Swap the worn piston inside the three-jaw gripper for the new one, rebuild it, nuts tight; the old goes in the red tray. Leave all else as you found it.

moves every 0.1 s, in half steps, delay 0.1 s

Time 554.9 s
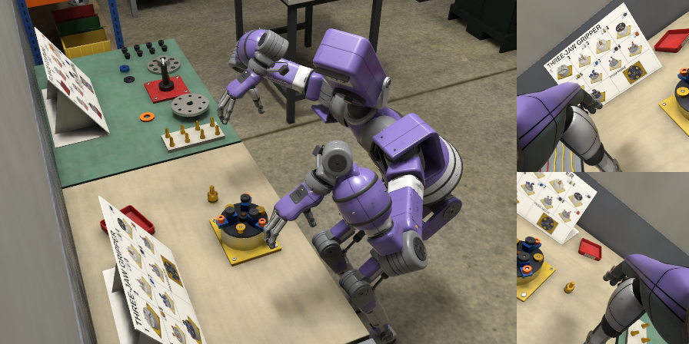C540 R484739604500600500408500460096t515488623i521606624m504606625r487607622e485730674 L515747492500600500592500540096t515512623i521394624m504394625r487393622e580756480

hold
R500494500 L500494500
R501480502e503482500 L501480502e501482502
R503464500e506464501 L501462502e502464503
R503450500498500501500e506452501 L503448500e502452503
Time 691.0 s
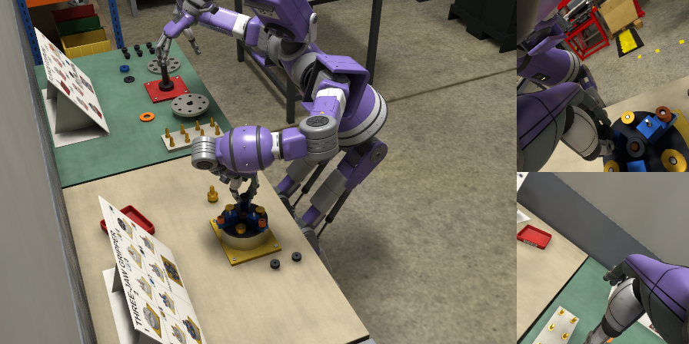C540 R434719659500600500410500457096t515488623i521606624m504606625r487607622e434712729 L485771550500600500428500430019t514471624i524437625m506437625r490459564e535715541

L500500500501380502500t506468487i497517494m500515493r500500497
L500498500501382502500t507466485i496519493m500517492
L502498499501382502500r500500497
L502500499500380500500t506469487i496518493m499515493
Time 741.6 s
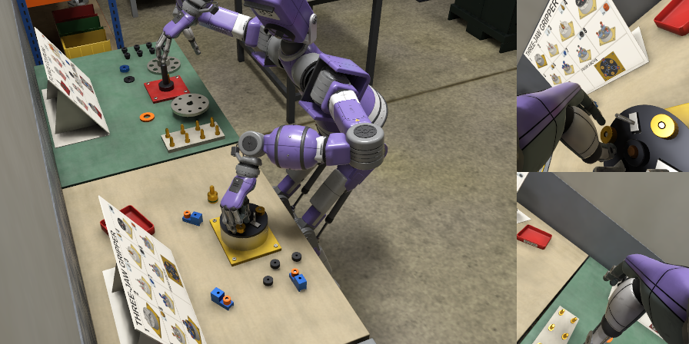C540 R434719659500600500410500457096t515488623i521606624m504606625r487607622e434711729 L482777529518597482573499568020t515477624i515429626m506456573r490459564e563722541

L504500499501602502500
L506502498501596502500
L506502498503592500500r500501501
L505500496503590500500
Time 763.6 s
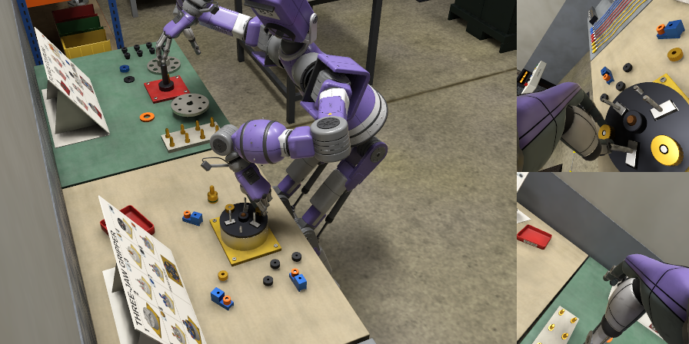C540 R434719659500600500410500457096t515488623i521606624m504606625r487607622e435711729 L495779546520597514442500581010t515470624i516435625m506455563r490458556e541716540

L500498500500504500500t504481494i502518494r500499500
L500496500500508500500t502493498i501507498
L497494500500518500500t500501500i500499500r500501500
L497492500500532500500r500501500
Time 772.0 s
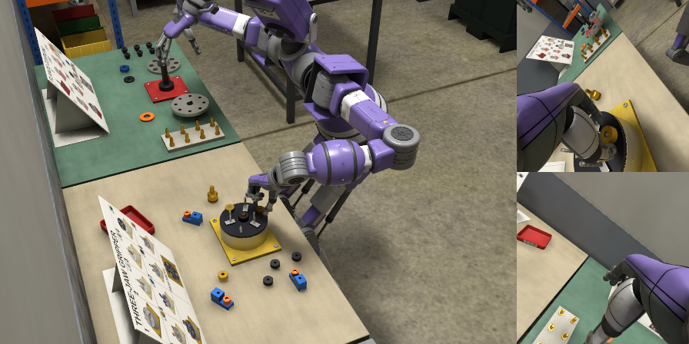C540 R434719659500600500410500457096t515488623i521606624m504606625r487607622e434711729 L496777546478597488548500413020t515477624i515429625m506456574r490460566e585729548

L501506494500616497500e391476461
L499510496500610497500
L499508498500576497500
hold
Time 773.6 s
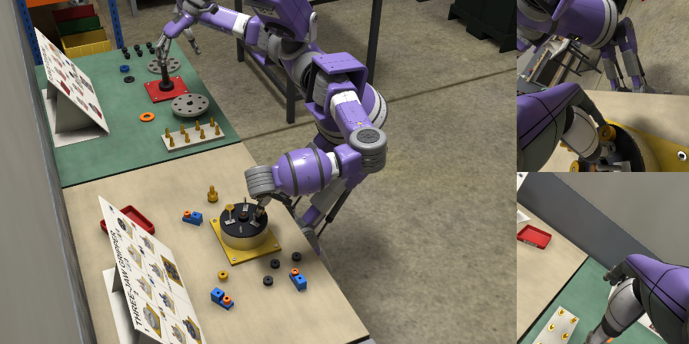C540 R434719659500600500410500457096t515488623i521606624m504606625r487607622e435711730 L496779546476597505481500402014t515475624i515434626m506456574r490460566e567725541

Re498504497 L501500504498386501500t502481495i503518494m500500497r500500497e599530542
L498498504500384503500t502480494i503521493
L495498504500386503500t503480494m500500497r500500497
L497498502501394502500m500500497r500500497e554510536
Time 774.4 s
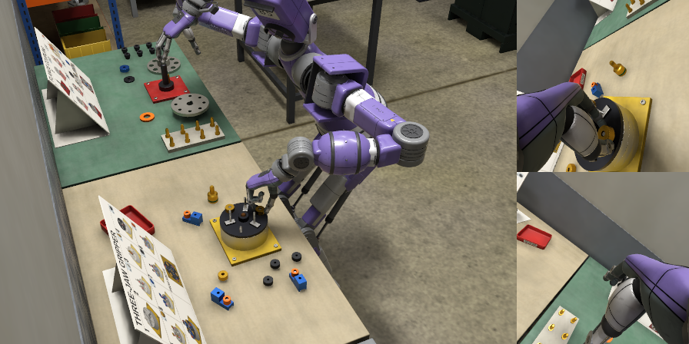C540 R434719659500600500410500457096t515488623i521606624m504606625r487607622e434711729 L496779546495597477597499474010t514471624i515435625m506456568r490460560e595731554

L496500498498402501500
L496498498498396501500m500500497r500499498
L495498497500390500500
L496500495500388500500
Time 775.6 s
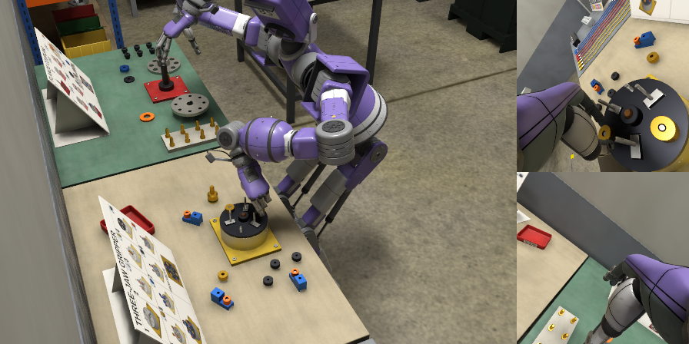C540 R434719659500600500410500457096t515488623i521606624m504606625r487607622e435711729 L495779545522597511455500589011t515471624i517436625m506455563r490456555e543716540

L500500500500492500500
hold
Lt503486496i501515495
L500500500500502500500t501494498i500506498
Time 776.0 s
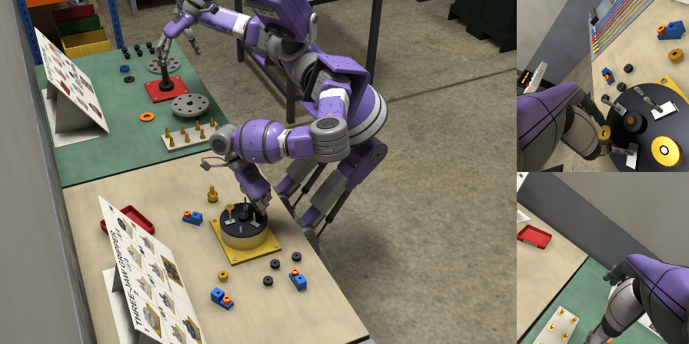C540 R434719659500600500410500457096t515488623i521606624m504606625r487607622e435711729 L495779545520597514441501581011t515471624i517436625m506455563r490456555e540716540

L498498501500506500500t500501500i500499500
L498496501500516500500t500501500e507494499
L500494503501528502500t500502500i501499500
L500494503501558502500t500502500i501499500
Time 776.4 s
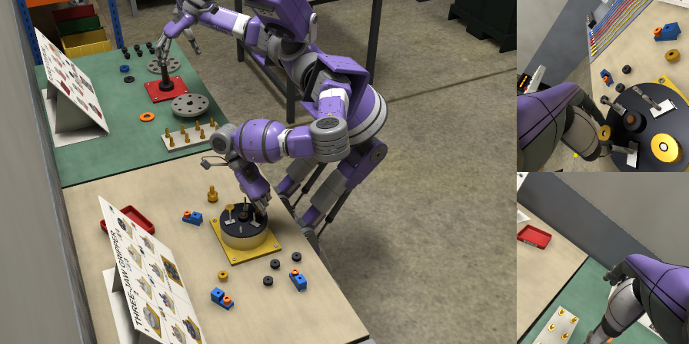C540 R434719659500600500410500457096t515488623i521606624m504606625r487607622e435711729 L495778546521597513446501584014t515473624i517433626m506455563r490456555e541715540

L498496504500590500500t500504500i501497500e549498497
L499496506500608500500i500497500
L501498507500612500500i499498500m500501503r500501503
L502500506500614500500m500501505r500502504
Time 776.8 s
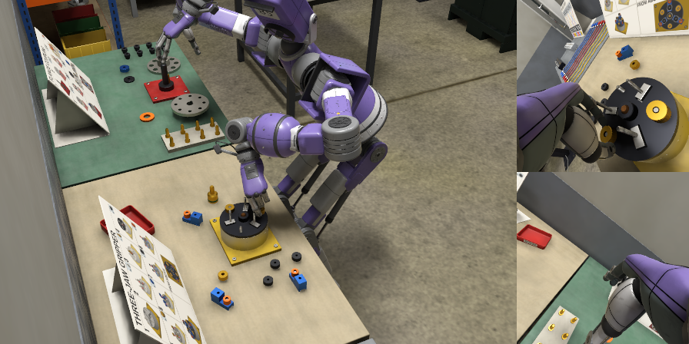C540 R434719659500600500410500457096t515488623i521606624m504606625r487607622e434711729 L495777546525597500499500600018t515476624i518431626m506455563r490456555e550715540

L504500505500612500500i498499500m500500506r500502506
L505500503501614502500m500500506r500502506
L506500501501612502500m500500505r500501505e636564551
L506500501501610502500m500501504r500501504
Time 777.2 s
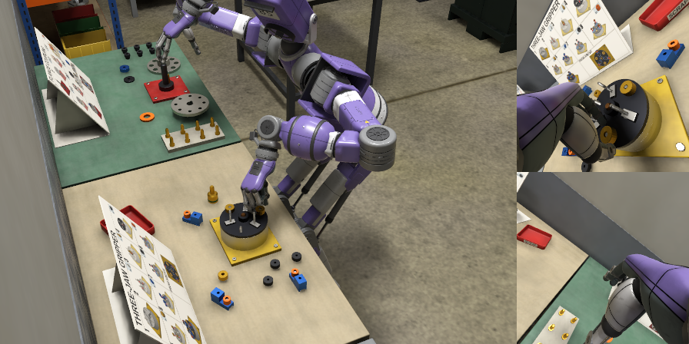C540 R434719659500600500410500457096t515488623i521606624m504606625r487607622e434711729 L495777546518597483572499570020t515477624i516429626m506456569r490459562e575727544

L507502499500608500500m500500502e591520551
L506502498501600502500m500500502
L505500496501596502500
L505498496502590503500
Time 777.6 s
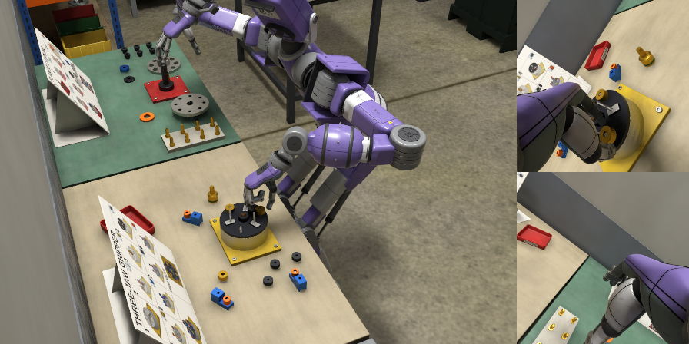C540 R434719659500600500410500457096t515488623i521606624m504606625r487607622e435711729 L496778547502597475600498501020t515477624i516429626m506456573r490460565e593732553

L505500496501594502500
L503500495501596502500
L502500496503602500500
L502500496502608499500
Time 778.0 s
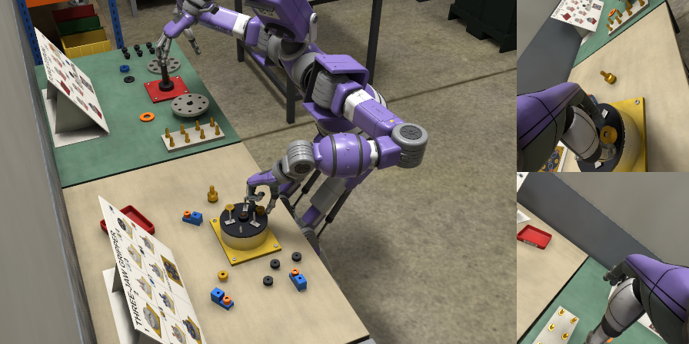C540 R434719659500600500410500457096t515488623i521606624m504606625r487607622e435711729 L496777546485597480580500440020t515477624i516429626m506457574r490460566e593731553

L501500494502614499500
L501500494499614498500
L499504496499614498500
Re501500502 L499510496500614497500e390474470
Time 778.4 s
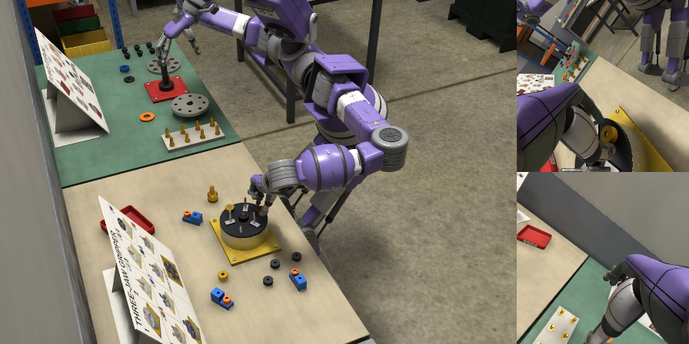C540 R434719659500600500410500457096t515488623i521606624m504606625r487607622e435711729 L496777546475597496514500401020t515477624i516429626m506457574r490460566e577727544

L498510497500582497500
L498502497499538498500
hold
hold
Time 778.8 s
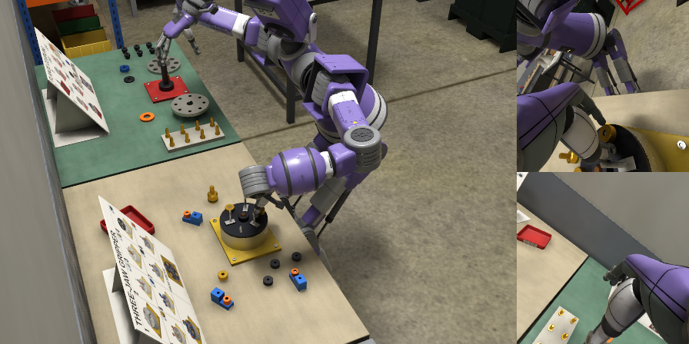C540 R433719659500600500410500457096t515488623i521606624m504606625r487607622e435711729 L496779546477597511458500409020t515477624i516429626m506456574r490460566e561724540

hold
L500500500499498498500t500499500i499502499
L500500500499496498500t500496500i499506499
L501500502500492500500t500496500
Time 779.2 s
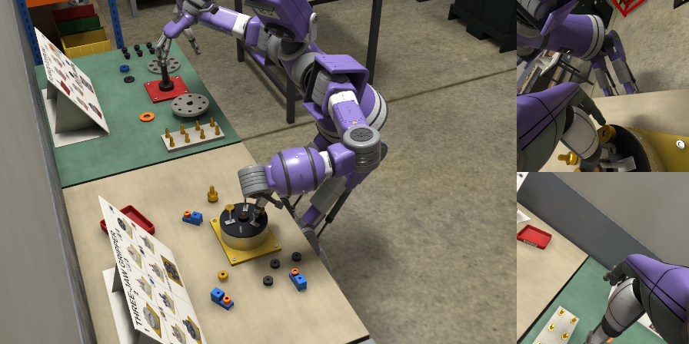C540 R434719659500600500410500457096t515488623i521606624m504606625r487607622e435711729 L496778546477597510458500409019t515477624i515429626m506456574r490460566e561724540

L501500502500490500500t500496500i500504500
L501502502500488500500t500496500i500504500
L500502503500478500500t501500500i501500500
L501502504500444500500t501493498i501507498m500500499r500500499
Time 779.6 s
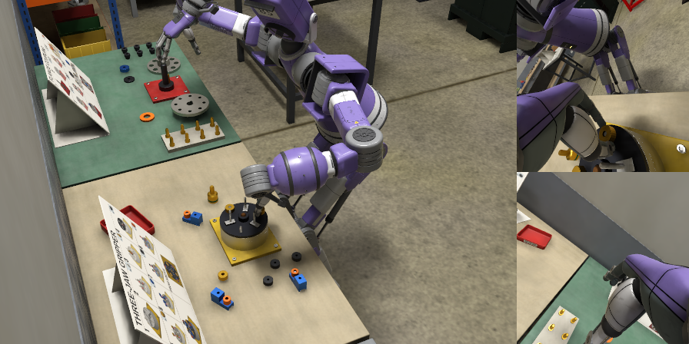C540 R434719659500600500410500457096t515488623i521606624m504606625r487607622e435711730 L496778546477597508464500407013t515473624i515434625m506457574r490460566e563724541

L502500503500408500500t502484496i502514496m500500497r500500497
L502500503501388502500t502479494i503519494
L501500504501382502500t503480494m500500497r500500497e600528543
L499498506501382502500t504480493i503520493m500500497r500500497
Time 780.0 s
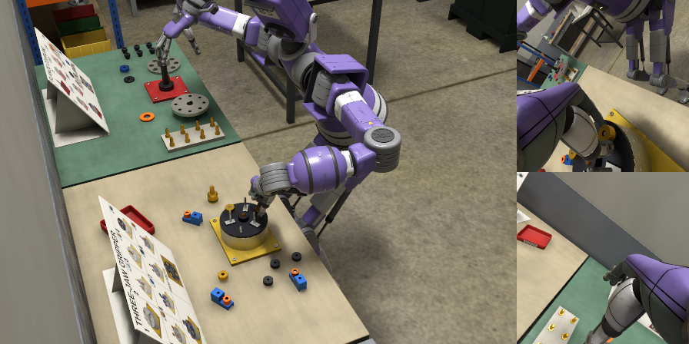C540 R434719659500600500410500457096t515488623i521606624m504606625r487607622e435711730 L496779546476597495518499402011t514472624i516435625m506456572r490460563e577727544

L498498504501388502500m500500497e576524545
L498498504501392502500m500500497r500500497
L498500504500402500500t504480494m500500497r500499497
L498500504500408500500e518502514
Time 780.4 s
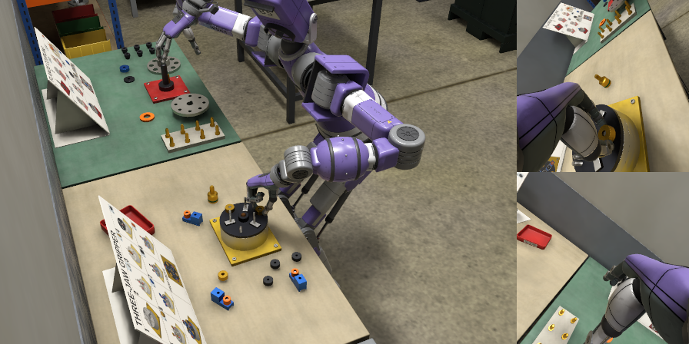C540 R434719659500600500410500457096t515488623i521606624m504606625r487607622e435711729 L496779546487597480583499445010t514471624i515436625m506456568r490460560e593731553

L497500502498408501500m500500497r500499498
L497500502498406501500
L496500501498402501500
L494500499500398500500t505480494m500499498r500499499
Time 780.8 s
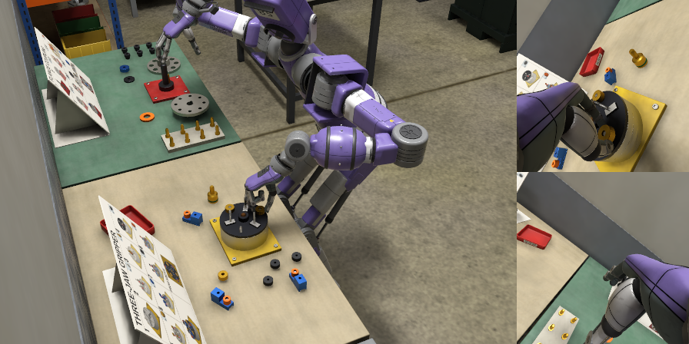C540 R434719659500600500410500457096t515488623i521606624m504606625r487607622e434711729 L496779546502597476600499507010t513471624i515435625m507456565r490459557e593731553

L496498498500390500500
L496498498497386500500e371474446
L496500498497386500500e360470455
L496500498499384498500
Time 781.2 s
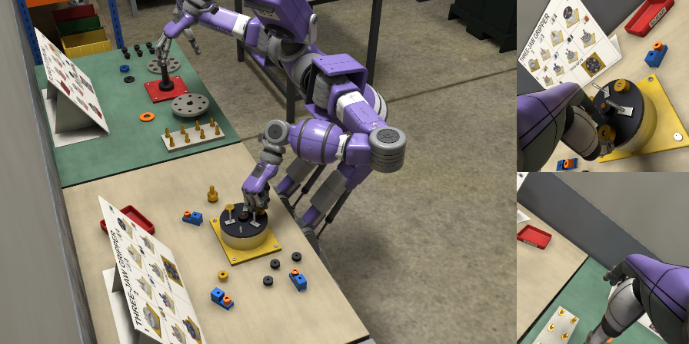C540 R434719659500600500410500457096t515488623i521606624m504606625r487607622e434711729 L495779546518597484568499573011t515471624i515435625m507455563r490458556e575727544

L498498497499384498500e374476482
Re499504498 L498500497499384496500e389466495
L499498496499384496500e407448504
L500498497498388497500e429452507
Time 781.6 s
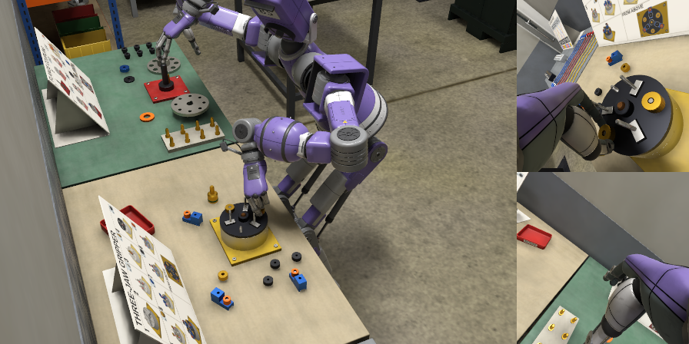C540 R434719659500600500410500457096t515488623i521606624m504606625r487607622e435711729 L495779546524597503494499600011t514471624i515435625m507455563r490458556e550721539

L500498497499420498500e453464509
L499498498499462498500
hold
hold
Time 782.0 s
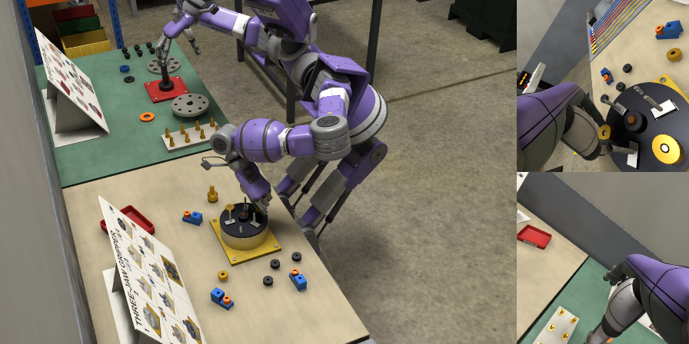C540 R434719659500600500410500457096t515488623i521606624m504606625r487607622e434711729 L495778546520597515442500581011t515471624i515435625m507455563r490458556e541714541

L498498501500504500500t502486496i502515496r500499500
L498496501500508500500t501494499i501506499
L498494501500518500500t500501500i501500500r500501500
L498494501500534500500t500501500i500500499r500501500
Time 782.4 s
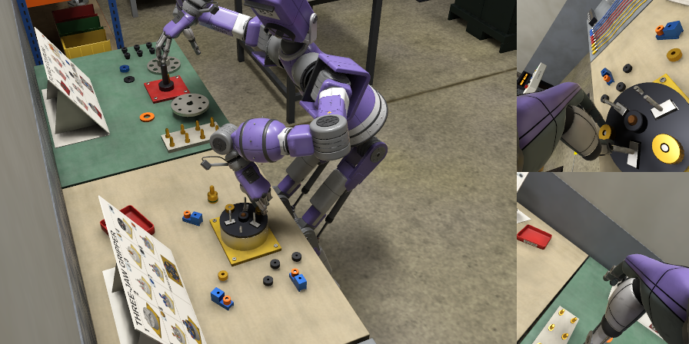C540 R434719659500600500410500457096t515488623i521606624m504606625r487607622e435711729 L495778546520597514443500582011t515471624i515434625m507455563r490457556e541714541

L497494502500564500500t500502500i500499500
L498496504500594500500t500502500i500499500
L499498506500612500500t500504500i500497500e579514497
L502500506500614500500
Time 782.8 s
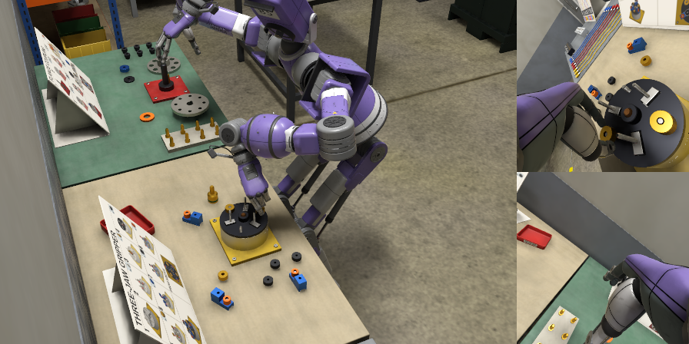C540 R434719659500600500410500457096t515488623i521606624m504606625r487607622e435711729 L495777546524597504483500598015t515473624i515432625m507455563r490458556e546715540

L502500506500612500500t500503500m500501502r500500502
L505502506501614502500m500501506r500501505
L505500503501614502500r500501505
L507500502500612500500m500500506r500501506
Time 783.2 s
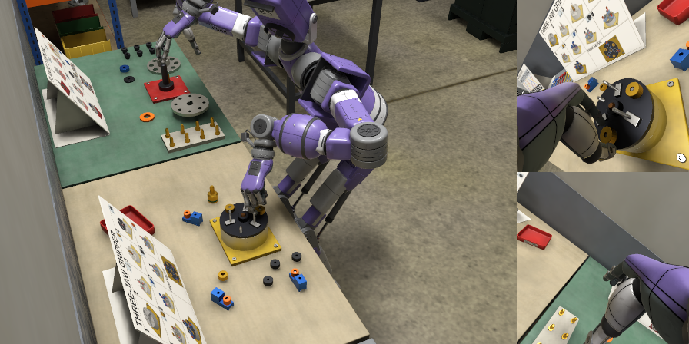C540 R434719659500600500410500457096t515488623i521606624m504606625r487607622e435711729 L495777546520597486560499580019t515477624i515430625m507456565r490458558e569723542

L506502501500610500500m500500506r500501505e612544555
L506502501501606502500m500500502e583506547
L506500498501600502500m500500502r500500502
L505498496502594503500m500500502
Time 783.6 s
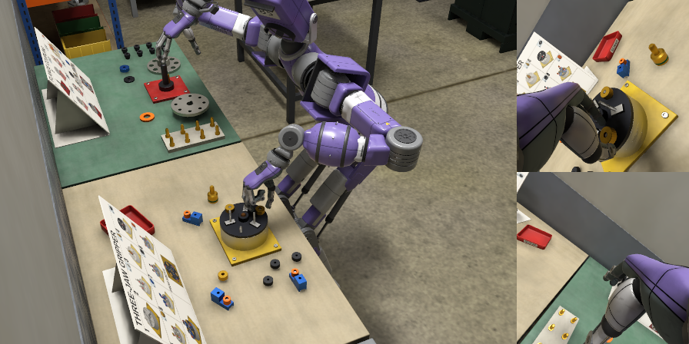C540 R434719659500600500410500457096t515488623i521606624m504606625r487607622e434711729 L495777547505597475599499514019t515477624i515429625m507457572r490460565e591732552

L503498498504592502500
L503500498503590500500
L503500498501592502500
L503500495500602500500
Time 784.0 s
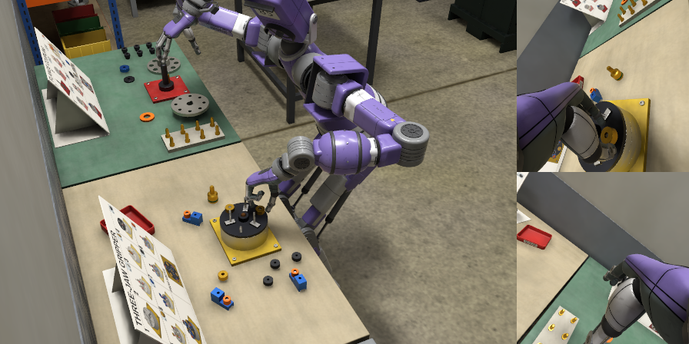C540 R434719659500600500410500457096t515488623i521606624m504606625r487607622e434711729 L496777546488597478587499451019t515477624i515429625m507457574r490460566e594731553

L502500493502610499500
L501502494502614499500
L499502496502614499500
L499506496499616498500e395480463
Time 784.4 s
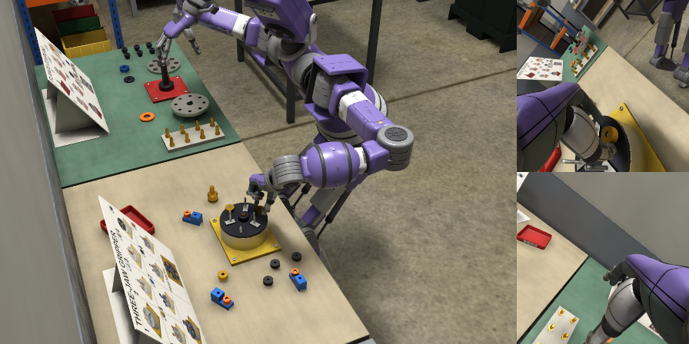C540 R434719659500600500410500457096t515488623i521606624m504606625r487607622e434711729 L496777546476597493530500405019t515477624i515429625m507457574r490460566e581728546

L498510494499610498500
L499510496500576497500
hold
hold
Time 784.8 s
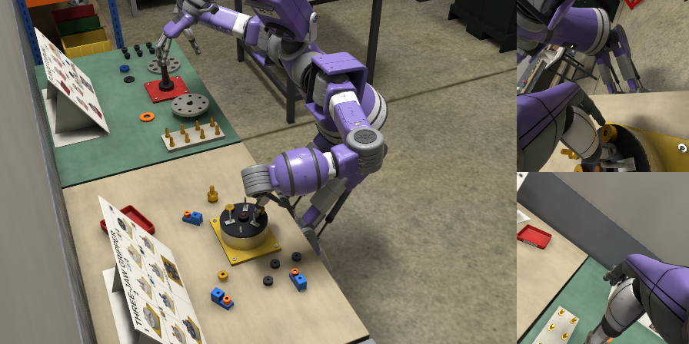C540 R434719659500600500410500457096t515488623i521606624m504606625r487607622e435711730 L495778546476597511460500408019t515477624i515429625m507457574r490460566e562725540

hold
hold
Lt500498500i500501500
L500500500500496500500t500495500i500504500
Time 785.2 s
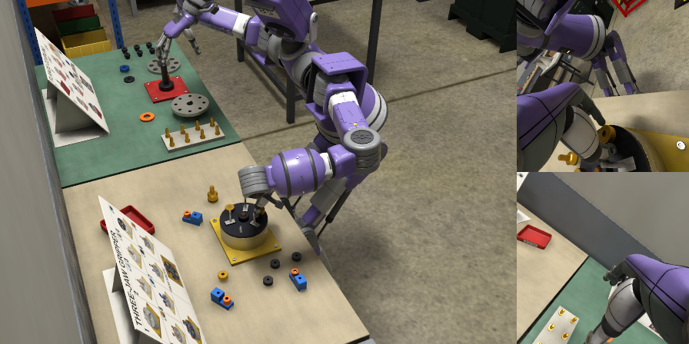C540 R434719659500600500410500457096t515488623i521606624m504606625r487607622e435711730 L496778546478597511458500409019t515477624i515429625m507457574r490460566e561725540

L500500500500492500500
L500500500500490500500t500496500i500504500
L498500501500488500500t500501500i500504500
L500500503500478500500t500501500i500504500
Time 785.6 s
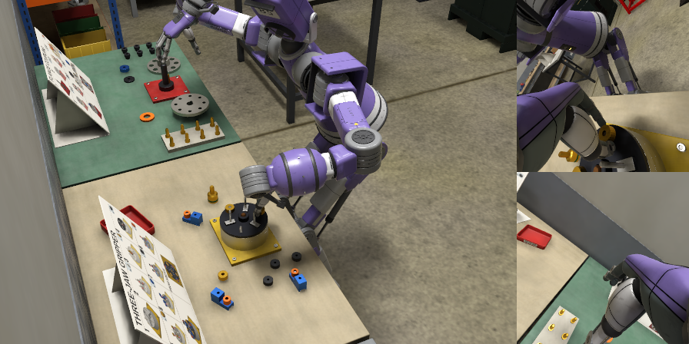C540 R434719659500600500410500457096t515488623i521606624m504606625r487607622e435711730 L496778546477597510462500407014t515473624i515433625m507457574r490460566e562725540

L501500504500444500500t501493498i501506498
L501500504498408501500t501484496i502513496m500500497r500500497
L502500503500390500500t501483496i502514496
Re498500501 L501500504500384500500t502482495i502515495m500500497r500500497e602522542
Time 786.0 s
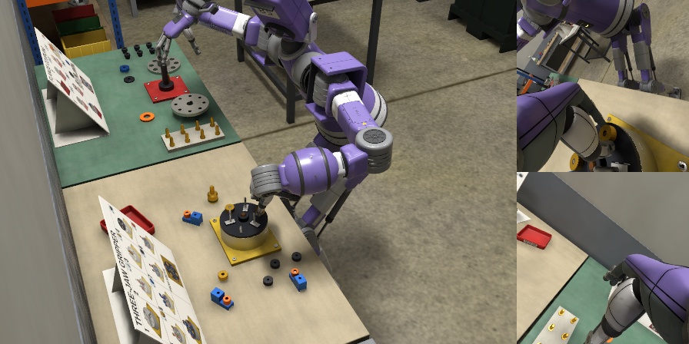C540 R434719659500600500410500457096t515488623i521606624m504606625r487607622e435711730 L495779546476597500498500400012t515472624i516435625m507457573r490460565e572726543

L499500506501382502500t503481494i502518494m500500497r500500497
L498500507500384503500t504481494i503519493m500500497
L499500506501392502500i503518494m500500497r500500497
L498500504501402502500m500500497r500500497e538502526
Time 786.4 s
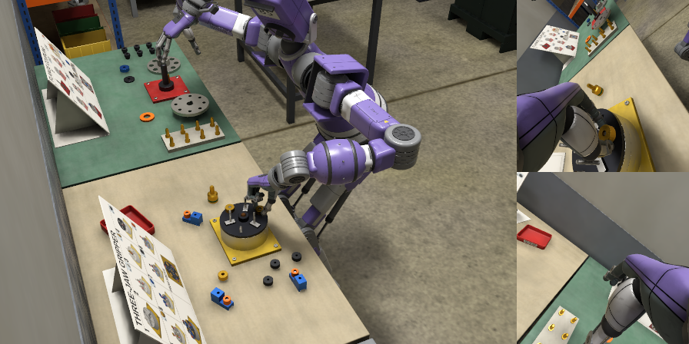C540 R434719659500600500410500457096t515488623i521606624m504606625r487607622e435711730 L496779546484597482571499430010t514471624i515435625m507457569r490459561e590730551

L498500504501408502500
L498500504500410500500t505481494m500500497r500499498
Re499500498 L497500502500410500500e482500486
L496500501498406501500
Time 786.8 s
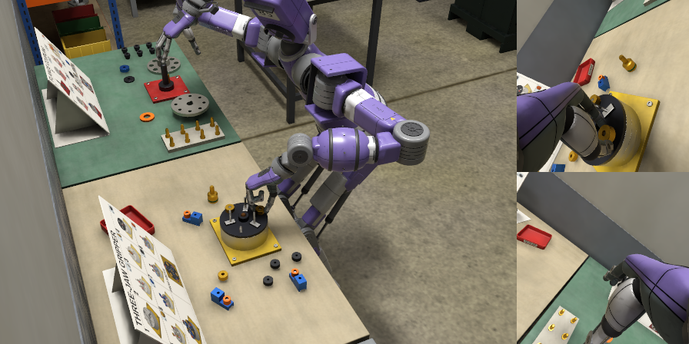C540 R434719659500600500410500457096t515488623i521606624m504606625r487607622e435711729 L496778546498597476599499490010t513471624i515435625m507456566r490459558e594729554

L496500501498398501500m500499498r500499499
L496500501500392500500
L494500499500386500500
L495500497499386498500e361478452
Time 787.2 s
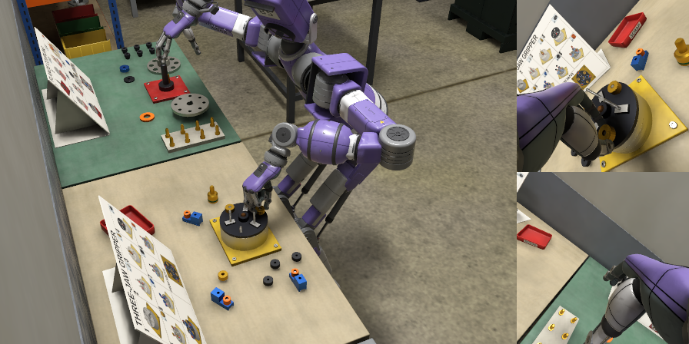C540 R434719659500600500410500457096t515488623i521606624m504606625r487607622e434711729 L496778546514597481583500556011t514471624i515435625m507456563r490458557e582728546

L496500495498382497500
L496498495498388497500
Re500502500 L496498498498398497500e400470492
Re500500500 L498496497499398498500e413446502
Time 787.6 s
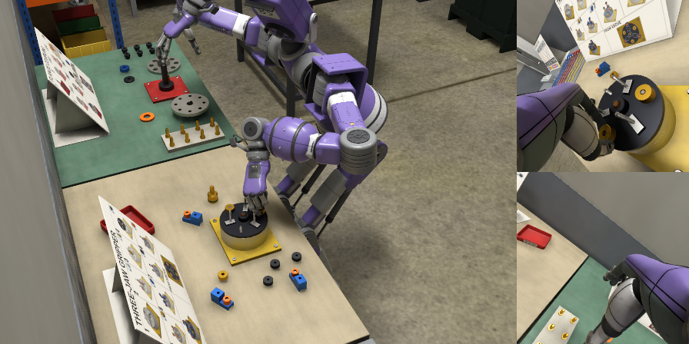C540 R434719659500600500410500457096t515488623i521606624m504606625r487607622e434711729 L495778546524597497517499598011t514471624i515435625m507455563r490458556e556725540

L499496496499394498500e425440508
L499496496499404498500e442452510
L499496498499444498500
L499496498499478498500
